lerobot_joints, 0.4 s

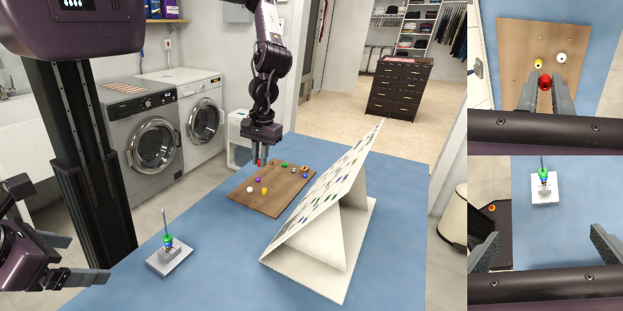R joints -13 51 -4 102 -76 1 4, 326 -223 161, 0 67 -74, 100 0 0, 110. L joints 78 59 -116 108 -57 -17 45, 373 272 137, 0 0 -100, -100 0 0, 16. Torso joints 916. Base. Camera 704 -319 510, -52 72 -47, 81 58 0
{"right_j1.pos": -12.9, "right_j2.pos": 51.2, "right_j3.pos": -4.4, "right_j4.pos": 102.4, "right_j5.pos": -75.6, "right_j6.pos": 1.0, "right_j7.pos": 3.7, "right_grip.pos": 100, "left_j1.pos": 78.3, "left_j2.pos": 59.3, "left_j3.pos": -115.7, "left_j4.pos": 108.1, "left_j5.pos": -57.0, "left_j6.pos": -16.6, "left_j7.pos": 45.4, "left_grip.pos": 14, "t1.pos": 915.6, "forward.pos": 0.0, "left.pos": 0.0, "turn_left.pos": 0.0}

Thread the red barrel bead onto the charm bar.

{"right_j1.pos": -13.0, "right_j2.pos": 51.3, "right_j3.pos": -4.3, "right_j4.pos": 102.5, "right_j5.pos": -75.6, "right_j6.pos": 1.0, "right_j7.pos": 3.7, "right_grip.pos": 100, "left_j1.pos": 78.3, "left_j2.pos": 49.6, "left_j3.pos": -111.7, "left_j4.pos": 113.4, "left_j5.pos": -64.2, "left_j6.pos": -18.8, "left_j7.pos": 60.9, "left_grip.pos": 12, "t1.pos": 915.7, "forward.pos": 0.1, "left.pos": 0.0, "turn_left.pos": 0.0}
